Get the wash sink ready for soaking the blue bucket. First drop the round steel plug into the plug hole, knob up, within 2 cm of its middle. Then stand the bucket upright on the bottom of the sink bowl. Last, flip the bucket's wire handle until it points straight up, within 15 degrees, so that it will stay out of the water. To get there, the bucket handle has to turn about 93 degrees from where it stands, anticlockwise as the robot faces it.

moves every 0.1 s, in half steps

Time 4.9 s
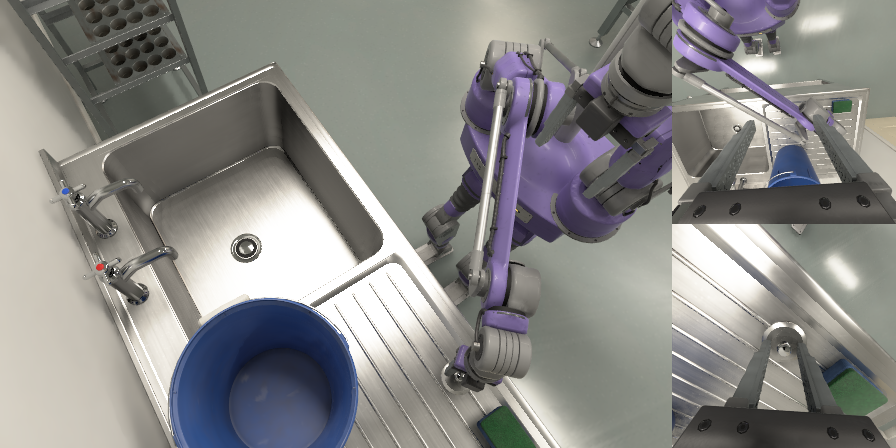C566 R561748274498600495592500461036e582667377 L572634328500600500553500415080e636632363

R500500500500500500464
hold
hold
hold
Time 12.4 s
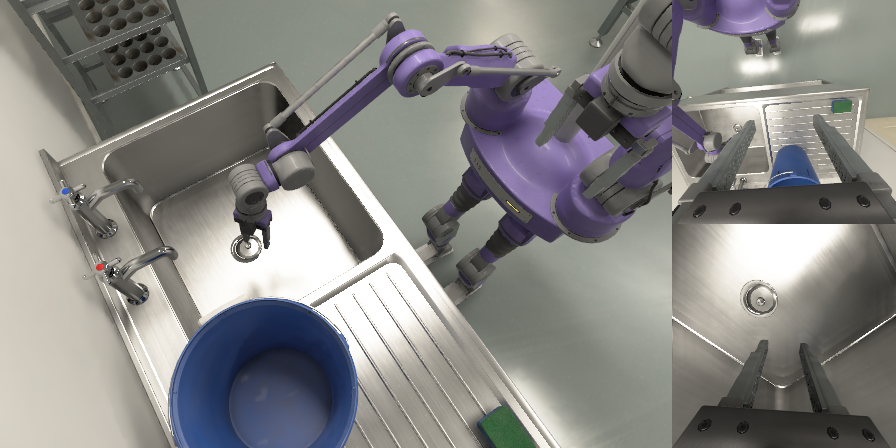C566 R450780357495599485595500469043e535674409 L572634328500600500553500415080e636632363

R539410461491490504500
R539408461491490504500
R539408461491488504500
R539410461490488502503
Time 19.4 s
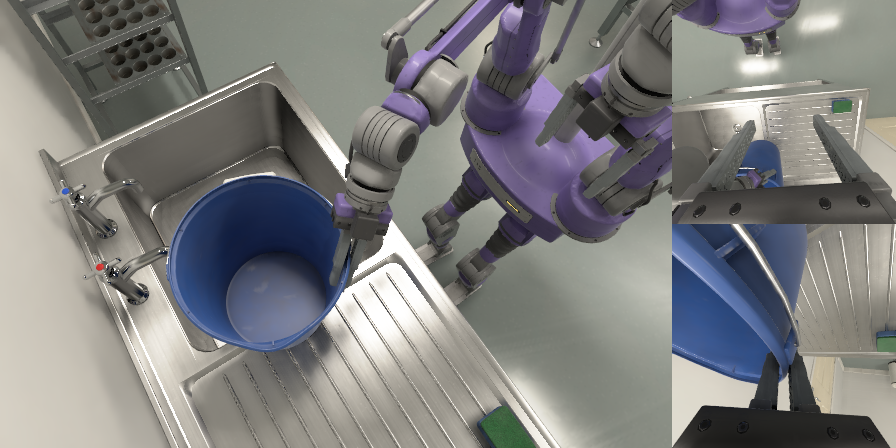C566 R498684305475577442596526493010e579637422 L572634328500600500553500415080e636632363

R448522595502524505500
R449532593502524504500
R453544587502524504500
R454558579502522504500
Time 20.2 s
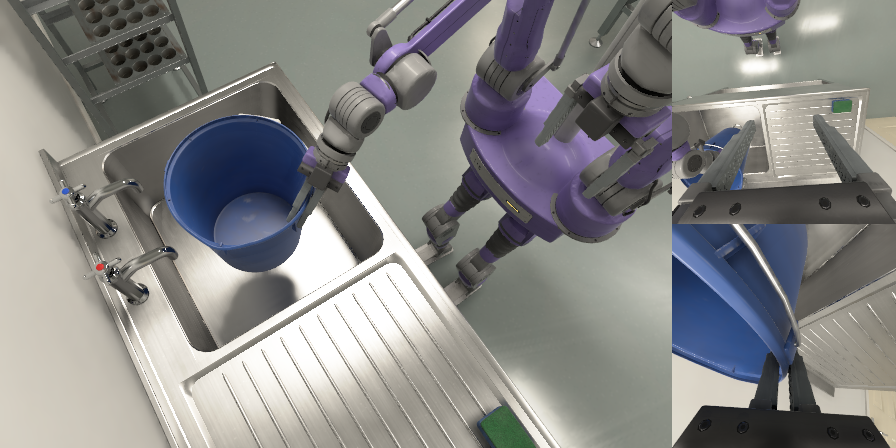C566 R477708340455577454587526459010e583634432 L572634328500600500553500415080e636632363

R459584555503520503500
R456584553503522503500
R452584550503522503500
R449584547503520503500
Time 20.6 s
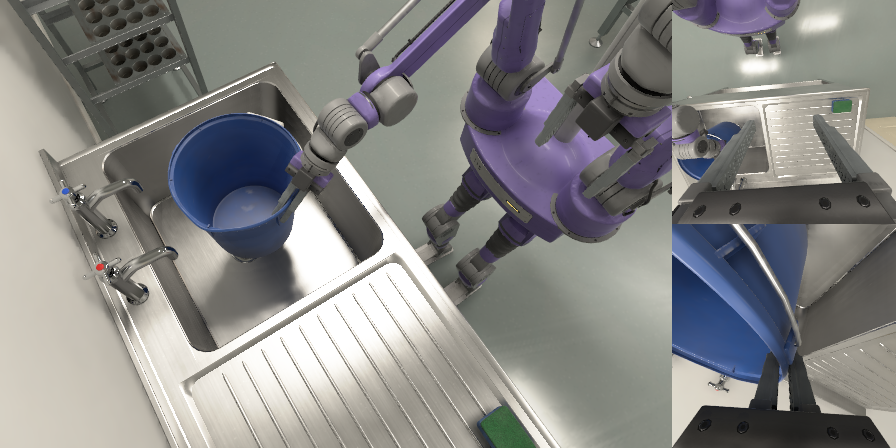C566 R467727351448576462579526445010e576636428 L572634328500600500553500415080e637632363

R443580543505520502500
R433572536505520502500
R423566530503520503500
R413556521503518503500
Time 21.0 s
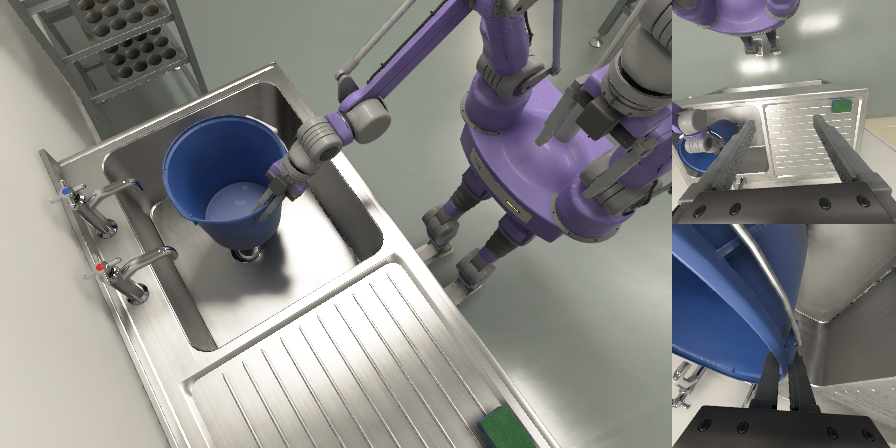C566 R453744359443577470570526433010e562643421 L572634328500600500553500415080e637632363

R406544516503516503500
R408536506503514503500
R413532501503512503500
R425530498503510503500
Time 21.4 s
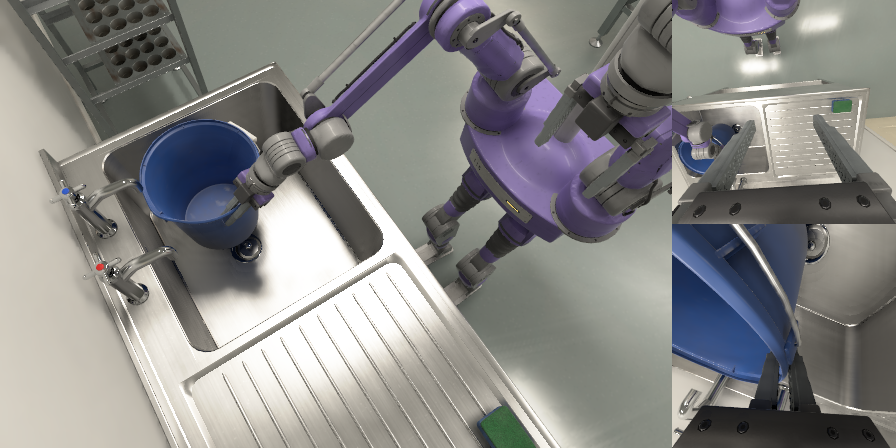C566 R432753361440577477562526426010e548655416 L572634328500600500553500415080e637632363

R440530498503508501500
R458524499
R474514501503502503500
R489504500
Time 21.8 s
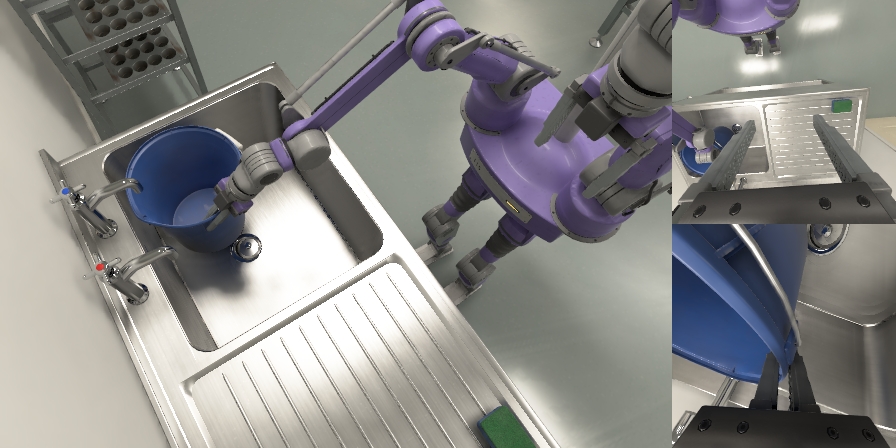C566 R422759360439577479559526424010e541663413 L572634328500600500553500415080e637632363

hold
R502496499504500500500
hold
R500498500505500502500
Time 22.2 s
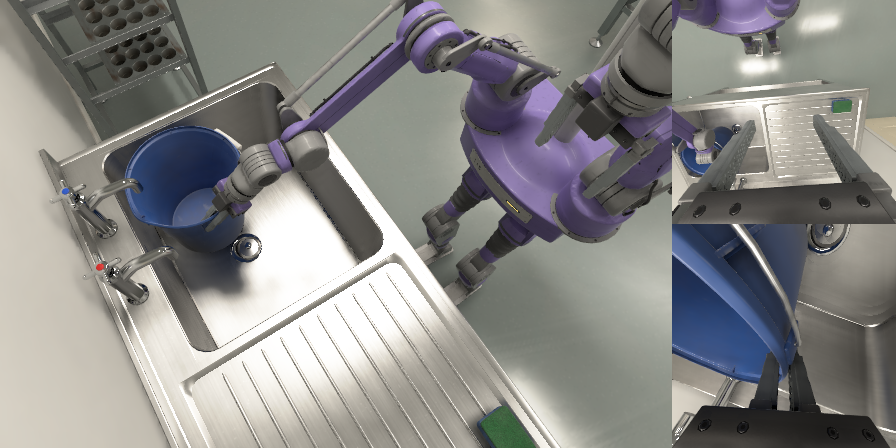C566 R422759360440577479559526424010e540664413 L572634328500600500553500415080e636632363

hold
hold
R501502502
R502508504
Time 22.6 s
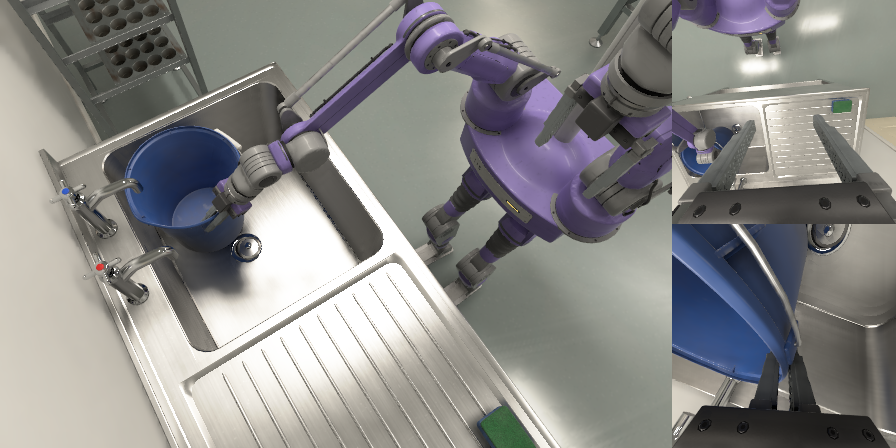C566 R422760360439577480559527424010e540664413 L572634328500600500553500415080e637632363

R502516504
R502522504504500500500
R501524502
R499522503
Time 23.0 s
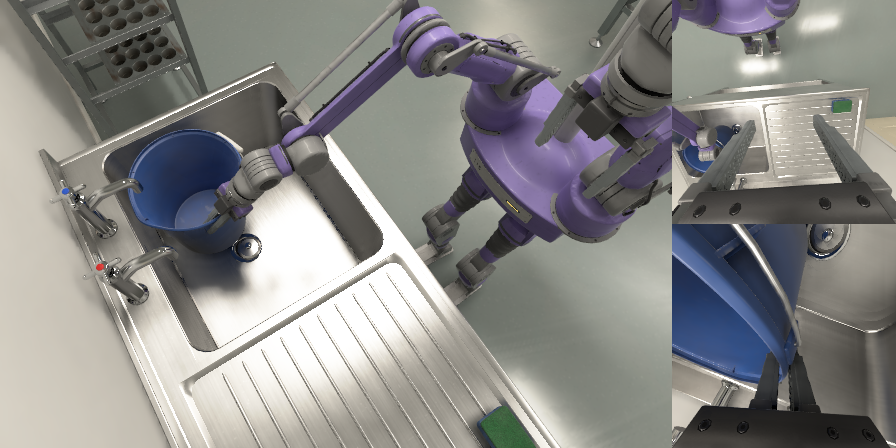C566 R422764360440577480559527424010e539666412 L572634328500600500553500415080e637632363

R501516502
R501508502
hold
hold
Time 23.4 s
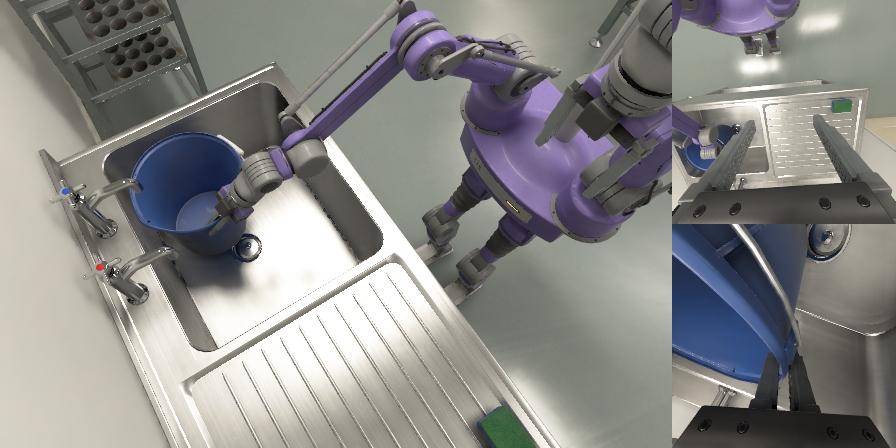C566 R422767360440577480559527424010e538668412 L572634328500600500553500415080e637632363

hold
R500502500500500500533
hold
hold
hold
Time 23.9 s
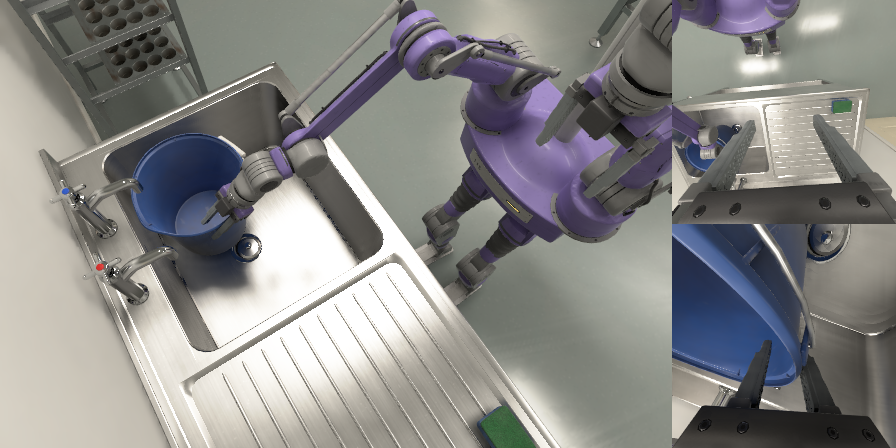C566 R422767361440577480559526424041e538668412 L572634328500600500553500415080e637632363

hold
hold
R500502500
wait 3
R509492500
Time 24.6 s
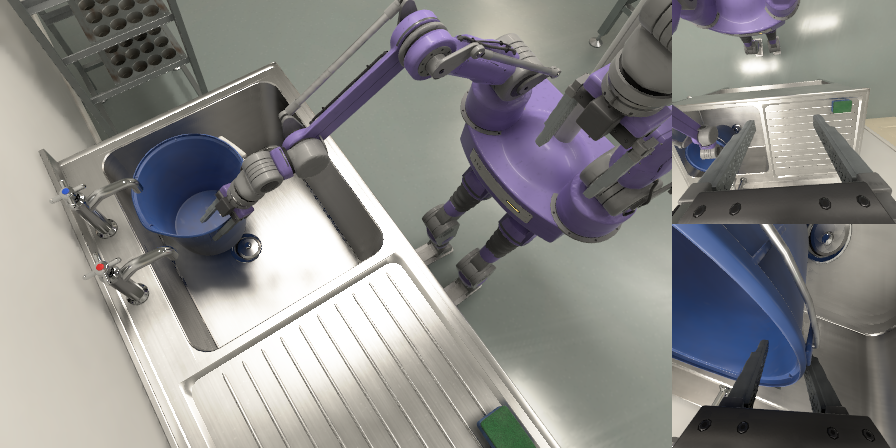C566 R422767361440577480559527424042e538668412 L572634328500600500553500415080e637632363

R519476504500502500505
R535456511
R549442517497502497508
R554438528490510493500
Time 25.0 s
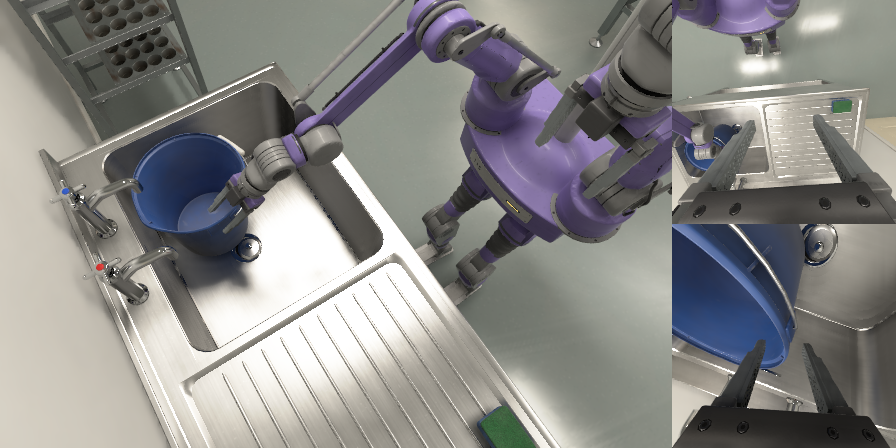C566 R431757364440578480558524422051e544659415 L572634328500600500553500415080e636632363

R552444538484518488505
R545456546477524482500
R538468555471530478506
R530478563467534475500
